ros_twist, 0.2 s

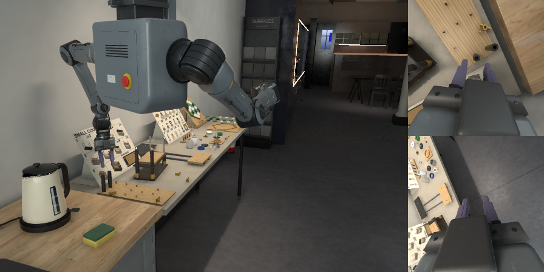R 707 45 322, 45 37 -81, 18 -93 -33, 33. L 115 503 116, -8 -34 -94, -97 23 0, 39. Base. Camera -615 -930 690, 67 69 -26, 72 -69 2

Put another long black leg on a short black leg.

right_twist: {linear: {x: 0.000, y: 0.000, z: 0.000}, angular: {x: 0.00, y: 0.00, z: 0.00}}
right_gripper: {position: 0.033}
left_twist: {linear: {x: -0.014, y: -0.060, z: -0.101}, angular: {x: 0.00, y: 0.00, z: 0.00}}
left_gripper: {position: 0.039}
cmd_vel: {linear: {x: 0.000, y: 0.000}, angular: {z: 0.00}}
